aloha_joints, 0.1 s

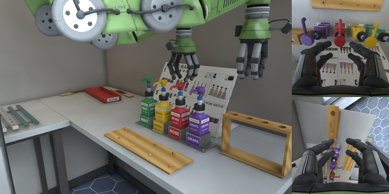R joints 12 10 72 30 121 147 -89, 571 -305 1100, 0 0 -100, -95 -30 0, 29, tips 18 -22 147, 18 22 147, -18 23 147, -18 -22 147. L joints -24 24 37 53 119 149 61, 566 -16 1050, 0 0 -100, -14 99 0, 44, tips 18 30 147, 18 -30 147, -18 -29 146, -18 30 146. Torso joints 837. Base. Camera -41 -700 1220, 51 82 -27, 84 -54 -3
[-0.417, 0.414, 0.643, 0.917, 2.078, 2.594, 1.073, 0.35, 0.018, 0.030, 0.147, 0.018, -0.030, 0.147, -0.018, -0.029, 0.146, -0.018, 0.030, 0.146, 0.214, 0.179, 1.260, 0.522, 2.109, 2.561, -1.554, 0.23, 0.018, -0.022, 0.147, 0.018, 0.022, 0.147, -0.018, 0.023, 0.147, -0.018, -0.022, 0.147, 0.837, 0.000, 0.000, 0.000]

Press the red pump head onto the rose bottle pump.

[-0.419, 0.299, 0.901, 0.840, 1.910, 2.787, 0.905, 0.35, 0.018, 0.030, 0.146, 0.018, -0.030, 0.147, -0.018, -0.029, 0.147, -0.018, 0.030, 0.146, 0.215, 0.176, 1.263, 0.524, 2.109, 2.561, -1.555, 0.23, 0.018, -0.022, 0.147, 0.018, 0.022, 0.147, -0.018, 0.022, 0.147, -0.018, -0.022, 0.146, 0.837, 0.000, 0.000, 0.000]
